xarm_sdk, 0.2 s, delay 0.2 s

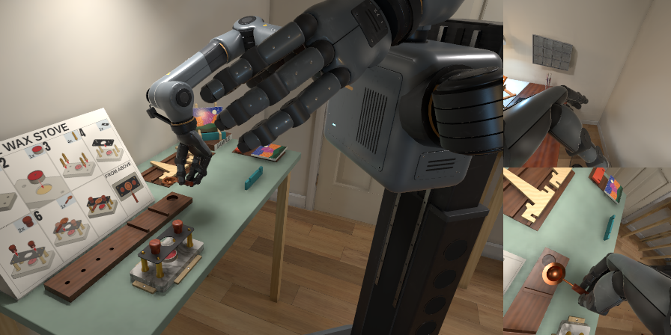R 443 -251 116, 30 39 -87, -78 -43 -46, 7, tips 17 33 124, 24 57 125, 6 57 124, -13 41 58. L 426 263 485, 71 -34 -61, -47 -88 -5, 96, tips 17 13 122, 29 -106 123, 6 -107 125, -18 -107 121. Base. Camera 506 568 563, -25 -86 -45, -96 27 3
right.set_servo_cartesian([443.2, -250.6, 116.4, -152.1, 10.1, -55.7])
right.set_gripper_position(66)
right.move_thumb(16.5, 33.4, 123.6)
right.move_index(24.4, 57.1, 125.3)
right.move_middle(5.6, 57.5, 124.1)
right.move_ring(-13.3, 40.6, 58.0)
left.set_servo_cartesian([426.4, 262.8, 485.1, -175.0, -52.2, -32.0])
left.set_gripper_position(850)
left.move_thumb(16.9, 12.7, 121.9)
left.move_index(29.1, -106.0, 123.5)
left.move_middle(5.6, -106.9, 124.6)
left.move_ring(-18.0, -107.0, 121.0)
base.move(0.0, 0.0, 0.0)

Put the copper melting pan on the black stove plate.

right.set_servo_cartesian([448.3, -145.4, 139.3, -152.7, 10.5, -47.7])
right.set_gripper_position(0)
right.move_thumb(17.8, 43.7, 120.7)
right.move_index(23.4, 50.1, 123.0)
right.move_middle(5.6, 53.5, 123.1)
right.move_ring(-13.4, 43.2, 56.2)
left.set_servo_cartesian([426.9, 263.6, 484.7, -175.0, -52.2, -32.0])
left.move_thumb(16.8, 12.6, 122.0)
left.move_index(29.1, -105.9, 123.5)
